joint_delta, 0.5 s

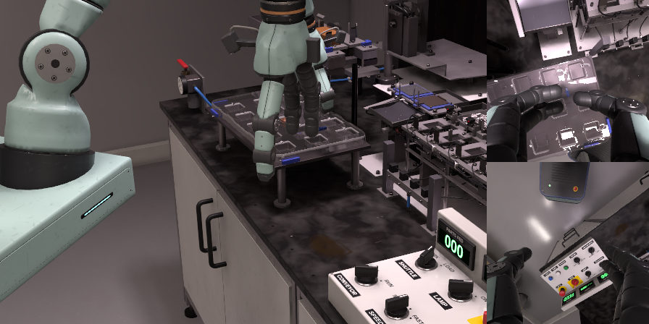R joints -35 44 7 76 -47 89 -71, 552 105 245, -1 -1 -100, -6 100 -1, 131, tips 0 -78 177, 15 76 179, -15 76 179. L joints 41 17 -13 108 -12 31 68, 401 673 72, 20 11 -97, 60 -80 3, 16, tips 0 20 158, 15 -18 160, -15 -18 160. Torso joints 530. Camera 947 -822 682, -41 81 -42, 90 43 -5

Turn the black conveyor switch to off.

R494648505367491479460468t500514499i500479499m500479499 L455401480509434610505501t500500500i500500500m500500500
